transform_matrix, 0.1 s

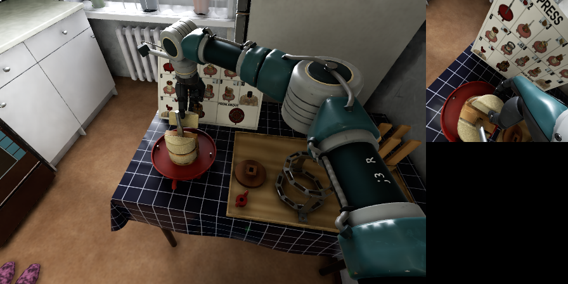R 609 107 176, -47 6 -88, 87 -12 -47, 32, tips 15 24 124, 24 71 125, 6 71 125, -10 42 56, -22 42 51. Base. Camera 132 2 597, 65 2 -76, 4 -100 0
matrix: 0.140 0.873 -0.466 0.609 0.990 -0.125 0.064 0.107 -0.002 -0.471 -0.882 0.176; gripper: 0.032; thumb: 0.015 0.024 0.124; index: 0.024 0.071 0.125; middle: 0.006 0.071 0.125; ring: -0.010 0.042 0.056; little: -0.022 0.042 0.051
base: 0.000 0.000 0.000

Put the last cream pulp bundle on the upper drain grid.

matrix: 0.135 0.874 -0.467 0.608 0.991 -0.120 0.062 0.107 -0.002 -0.472 -0.882 0.173; gripper: 0.018; thumb: 0.017 0.043 0.119; index: 0.023 0.062 0.123; middle: 0.006 0.061 0.122; ring: -0.011 0.043 0.055; little: -0.021 0.042 0.051
